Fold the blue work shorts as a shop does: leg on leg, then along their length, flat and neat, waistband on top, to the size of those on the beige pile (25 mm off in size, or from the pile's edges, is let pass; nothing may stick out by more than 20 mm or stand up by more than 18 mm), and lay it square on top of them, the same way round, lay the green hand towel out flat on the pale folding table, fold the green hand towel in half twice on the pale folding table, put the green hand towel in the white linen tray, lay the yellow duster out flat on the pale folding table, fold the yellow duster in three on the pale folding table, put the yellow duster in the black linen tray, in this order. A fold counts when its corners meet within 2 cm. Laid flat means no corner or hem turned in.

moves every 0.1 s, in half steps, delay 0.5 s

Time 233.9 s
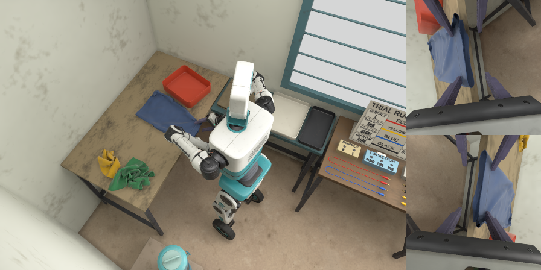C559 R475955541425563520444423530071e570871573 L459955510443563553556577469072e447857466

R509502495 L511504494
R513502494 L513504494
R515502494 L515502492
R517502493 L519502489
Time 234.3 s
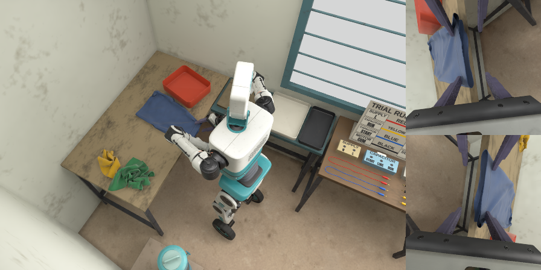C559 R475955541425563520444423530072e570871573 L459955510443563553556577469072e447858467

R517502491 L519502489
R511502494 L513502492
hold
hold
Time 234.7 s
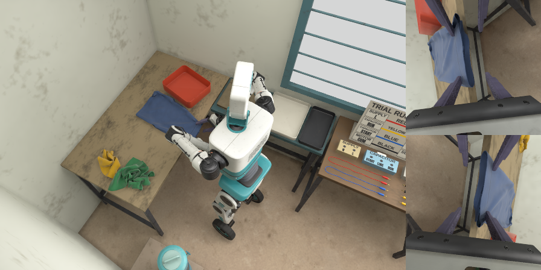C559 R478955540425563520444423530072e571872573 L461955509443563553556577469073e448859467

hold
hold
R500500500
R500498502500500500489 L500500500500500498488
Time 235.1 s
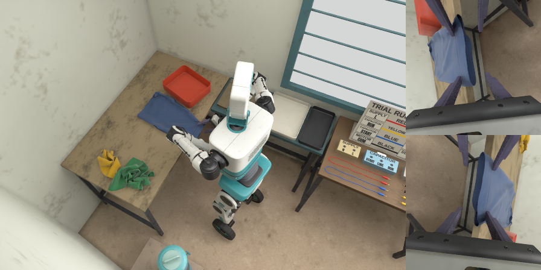C559 R480956539425563520444423530072e573872573 L464955507443563553556577469073e449860467

R498492502 L498496500
R497488505500500500478 L496490503500498500478
R497488505 L494486503
R499492504498500498488 L500492500498500498487
R495486505 L496490501
R497488505500500498490 L496490501500500498490
R495486505 L494488503500500498490
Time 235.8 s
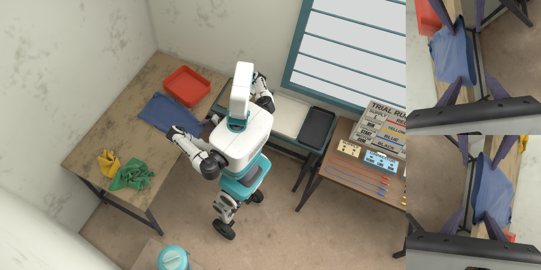C559 R479953539424562520444422530050e573871573 L463953508442562553555578470052e449859467

R494486503500500500490 L494488503500500500490
R494486503500500500490 L494488503500500500490
R496490503500500500490 L496490503500500500490
R496494503500500500491 L498492502500500500490
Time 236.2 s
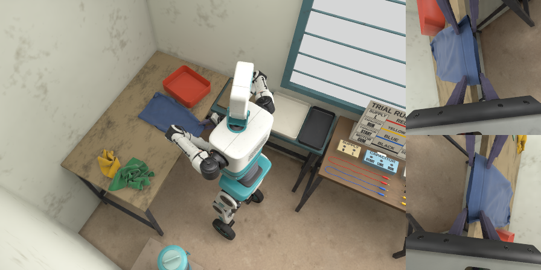C559 R479951540425563519443423530029e574869574 L462951508443563553556577469029e447856467

R498496500500502500497 L498496500500500500497
L498498500
R500500500
R500500500500500500504
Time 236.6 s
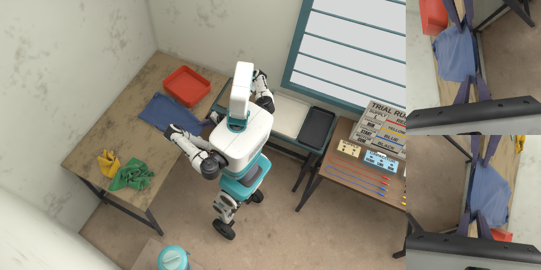C559 R478948541425563519443423530009e574867575 L461949508443563553556577469010e446854466

R500500500500500500490
hold
hold
hold
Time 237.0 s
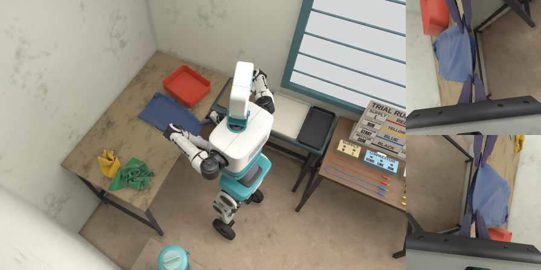C559 R478948541425563520444423530007e573867575 L461948508443563553556577469007e446853466

hold
hold
hold
hold
hold
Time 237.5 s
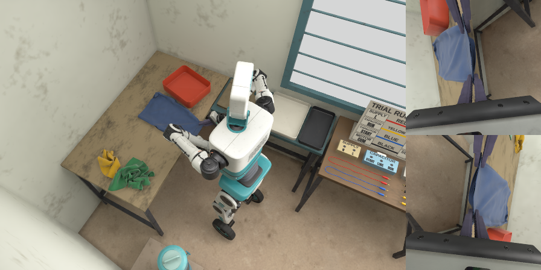C559 R478948541425563520444423530006e573867575 L461948508443563553556577469007e446853466

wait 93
R497490494497500496500e489484506 L497488492497500496500
R494476487495500491500 L494474485495500491500
R491468483494500489500 L491468483494500489500
R491468483494500489500 L491468483494500489500
R491470483494500489500 L491468483494500489500e478450475
R491468481494500489500 L491468481494498489500
R491466479494500489500 L491468479494498489500
R491464477494500489500 L491466477492500489500
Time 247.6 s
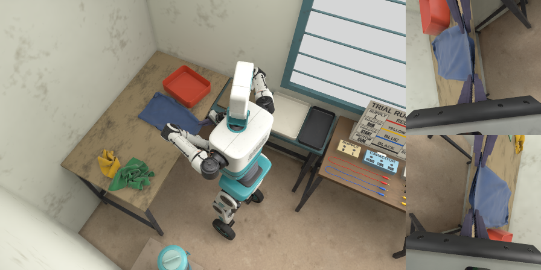C559 R477944539428568518440427533006e570863576 L460943506447568551560573467006e442847463

R491466477494500489500 L490466475492500489500
R491466477494500489500 L490466475495500491500
R490466475494500489500e463462495 L490464475494500489500
R488464475494500489500 L490464475494500489500e477458441
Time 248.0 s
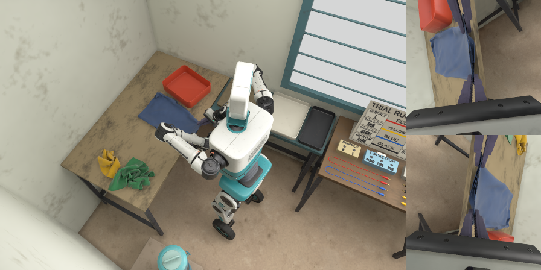C559 R475937534434574514434434536006e565857577 L458936502452574548566566464006e436836456

R491464477494500489500 L491464477492500489500e472474431
R493462479494500489500 L491464477492500489500e473484425
R493460483494500489500 L493462481494500489500e479484428
R496460484494500489500 L496460484494500489500
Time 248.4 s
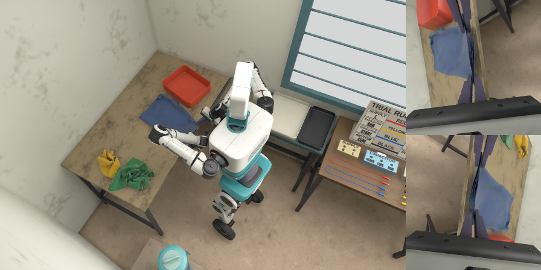C559 R473929529441580511428442538006e557850577 L456929497459580544571558461006e431825446

R498458486494500489500 L498458488494498489500
R499456490494500489500 L501458490494498489500
R499456492494500489500 L499458492492500489500
R501456490494500489500 L497456492495500491500
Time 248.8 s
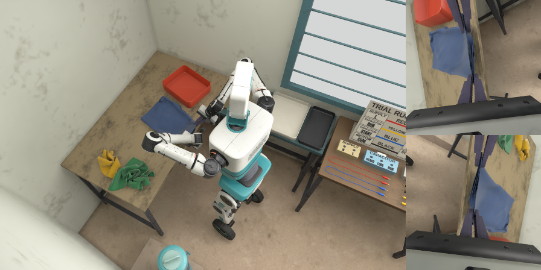C559 R471921525448585508424450541006e552841576 L454921492466585540576550458006e425821431

R501456492494500489500 L499454492495500491500
R499454492494500489500 L501454490494500489500
R499452492494500489500e497466492 L501454492494500489500
R501452494494500489500 L499452494494500489500e513476464
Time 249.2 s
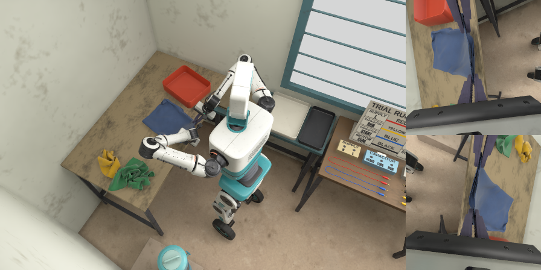C559 R471912522455589504420458543006e550834574 L454912490473589536580541456006e426813420

R501450494494500489500 L501450496492500489500
R503450495494500489500 L501448496492500489500
R503450495494500489500 L501448494494500489500
R504452497495500491500 L503452495495500491500
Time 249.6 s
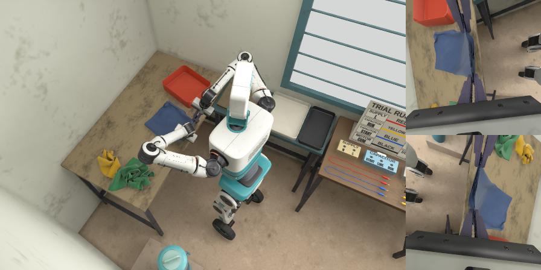C559 R471902520463593500417467544006e549827573 L454902488481593533583533455006e428807410

R502470498497500494500 L504470497497500494500
hold
R500500500
L498500500
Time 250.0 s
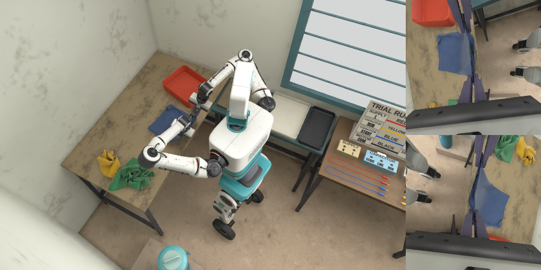C559 R471891519471595495414476546006e548822571 L454890487489595528585524454006e430804403

hold
hold
hold
hold
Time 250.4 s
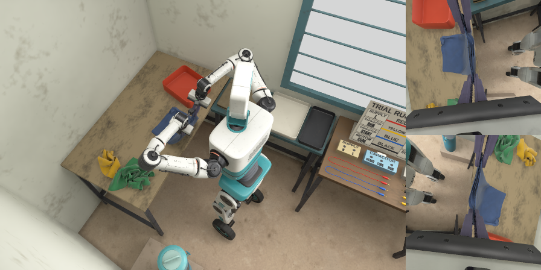C559 R471887519473596494414479546006e548820571 L455887487491596527586521453006e430803402

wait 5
R517496491498500498500 L517496489498500498500
R534492483 L534494481
R543490477500500498500 L543492477500500498500e513484494
R543490477499500496500e514484500 L543490477498500498500
R541490478 L541490478497500496500
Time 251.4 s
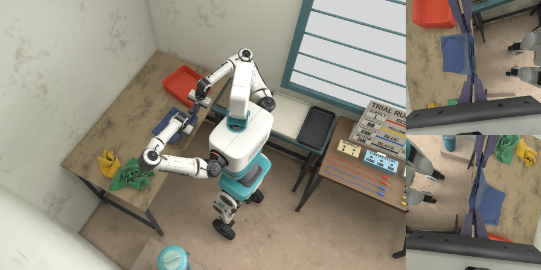C559 R471887519473596494414478546006e548820571 L454887487491596527586521453006e430803402

R537492480497500496500 L537492480
R525496488 L525496488
hold
hold
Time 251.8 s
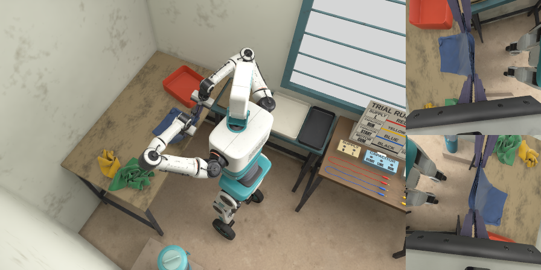C559 R478886515474596494414480546006e551819571 L462885483492596526586520453006e432800401

hold
L500500498500500498500
hold
hold
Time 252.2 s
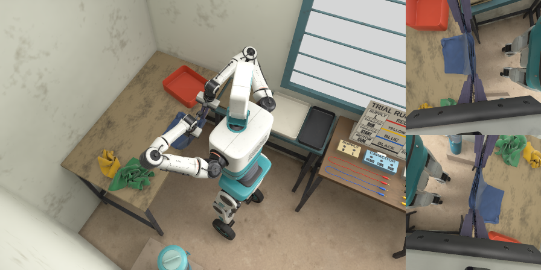C559 R485884512475597492413482546006e553817572 L468884479493596526586518453006e433798401

hold
hold
hold
R476500514500500498500 L474500514
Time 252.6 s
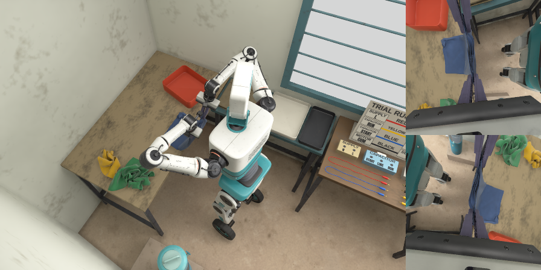C559 R485884512476597492413482546006e553817572 L468884479494597525587517453006e433799400

R450500528499500496500 L448502530498500498500
R440504533 L439506535497500496500
R442508533498500498500 L440508533
R446506530e474508492 L446506528500500498500
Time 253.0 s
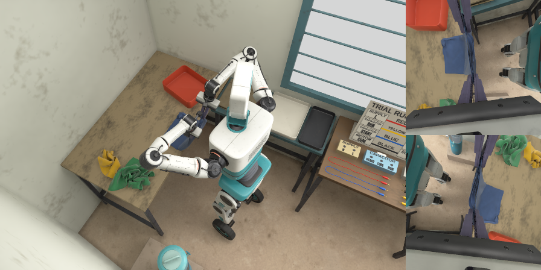C559 R485884512476597492413482546006e553817572 L468884479494597525587517453006e433799400

R446508530500500498500 L448508528e493514509
R446510530 L447510526498500498500
R450512528 L449512526497500496500
R451516525500500500500 L452514527
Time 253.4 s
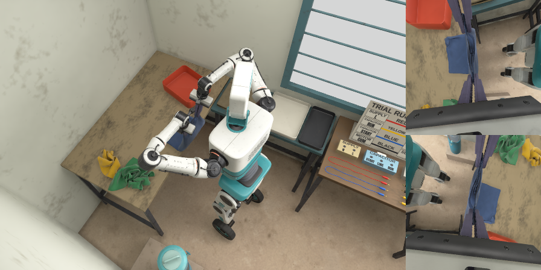C559 R473885518478597491413485546006e547820571 L456885486496597524587515452006e429804402

R451520525 L453518525499498496500
R453522525500500500500 L453522525497500496500
R453524525498500500500e472512486 L455526525497500496500
R457528523498502498500 L457528523e493516523
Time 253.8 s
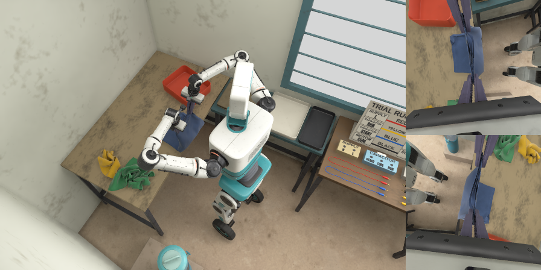C559 R462888525480598490412487546006e541823568 L445887492499597522587512452006e427808405

R459528522 L457528523500500498500
R461528520 L459528522499500496500
R461532522500500500500 L463530520497500496500
R461532522 L463532520
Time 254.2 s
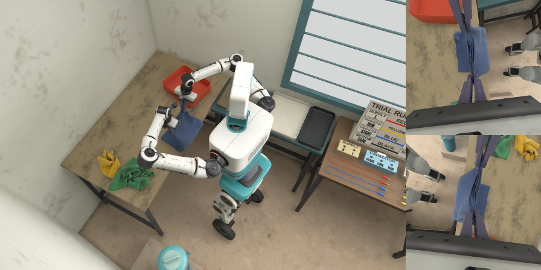C559 R451892530481598489412488546006e534826566 L435892498502598521587508452006e425813410

R463534520503500504500 L461536520
R462538518 L461538520
R464542517503500504500 L463542520
R464546517503500504500 L464546519
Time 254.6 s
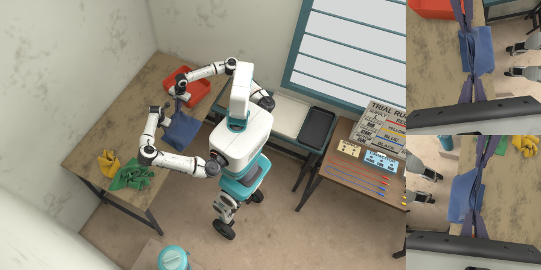C559 R443899535482598489412489547006e527830562 L426898503505598519588505452006e424817415

R464546517503500506500 L466548517
R468548517 L470548515
R472550516503500504500 L474550514
R476550514503500506500 L476550514
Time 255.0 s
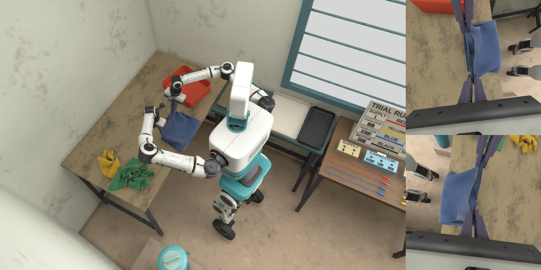C559 R435907539481598490412488547006e522836559 L417907507505598519587505452006e422823421

R478546513e488522486 L477548511e503524522
R481546511503500504500 L481546509502498502500
R483546511 L483546509503500504500
R485548506 L485548508
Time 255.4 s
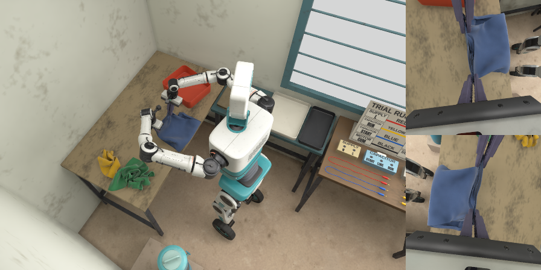C559 R428918543478597491413485546006e517844554 L411918511505598519587505452006e422831426

R487548508501500504500 L487548508503500504500
R489548508 L489548506503498504500
R491548505503500504500 L488548502501500504500
R490548503 L490548503501500504500
